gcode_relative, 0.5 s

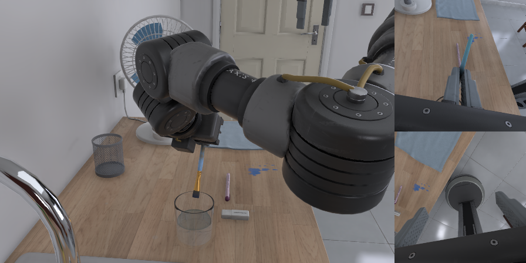R 468 -40 382, 0 0 -100, 0 -100 0, 110. L 329 494 210, 40 -69 -60, -87 -50 0, 5. Camera -188 933 507, 71 -59 -38, -63 -77 0

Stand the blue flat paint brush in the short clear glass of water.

T2 G91 G1 X-8.8 Y17.0 Z-70.8 A0.0 B0.0 C0.0 S0.0
